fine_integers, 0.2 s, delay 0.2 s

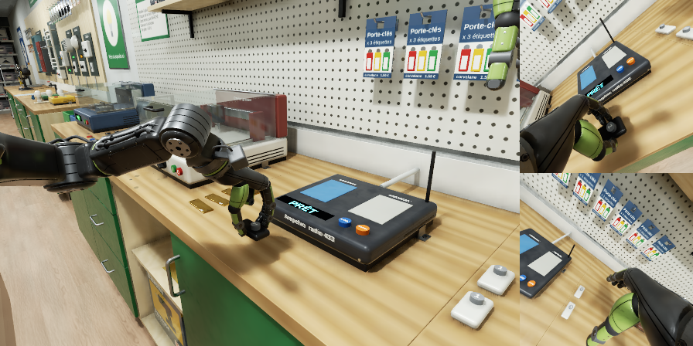R 575 -133 1224, 0 0 -100, 100 0 0, 96, tips 15 -12 123, 21 106 124, 4 106 125, -13 107 122, -28 104 102. L 457 195 956, 0 0 -100, -100 -3 0, 31, tips 15 -23 124, 24 -69 125, 7 -69 125, -10 -43 56, -22 -42 50. Camera 134 -243 1255, 58 74 -34, 77 -63 -4
57538,-13256,122362,-22215,-22207,36,9600,1492,-1201,12307,2112,10563,12425,393,10631,12533,-1256,10666,12163,-2815,10435,10224,45703,19479,95599,22554,-21825,50,3097,1538,-2317,12408,2375,-6905,12549,670,-6924,12500,-1046,-4268,5569,-2214,-4174,5049

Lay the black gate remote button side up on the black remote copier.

57545,-13257,122360,-22220,-22207,13,9600,1492,-1201,12307,2112,10562,12425,393,10631,12533,-1256,10666,12164,-2815,10434,10224,49599,19963,99493,22540,-21827,49,1648,1691,-3967,11961,2266,-6029,12355,628,-6061,12216,-1068,-4287,5555,-2172,-4175,5033
